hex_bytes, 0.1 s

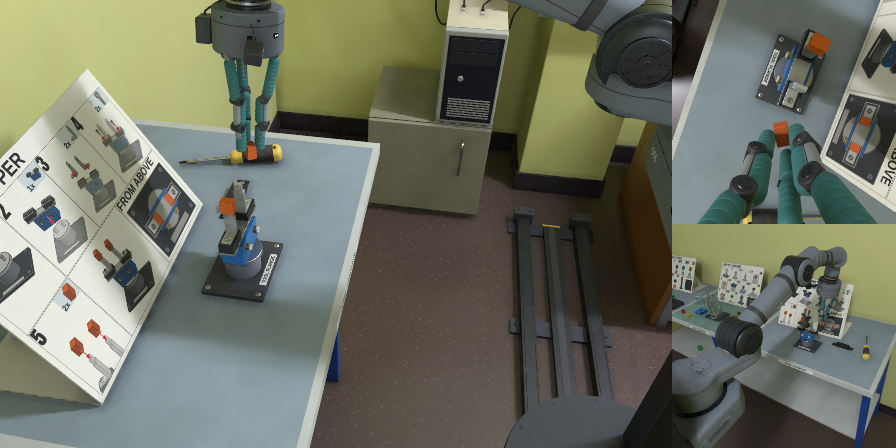R -137 535 794, -7 98 -19, -59 -19 -79, 17. Base. Camera 733, 0 67 75, 100 1 0

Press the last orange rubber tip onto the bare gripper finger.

82982F80881E7C7A38F10800800800
